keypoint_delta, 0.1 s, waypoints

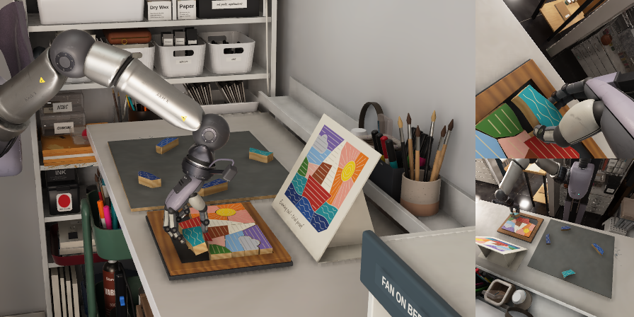R -87 618 1378, 27 96 11, -92 29 -27, 33, tips 13 16 104, 20 62 106, 5 62 105, -8 36 47. Base. Camera 675, 0 32 95, 100 0 0

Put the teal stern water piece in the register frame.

R501506498485505500511496507t500511498i500495499m500495498r500499501 B500500500
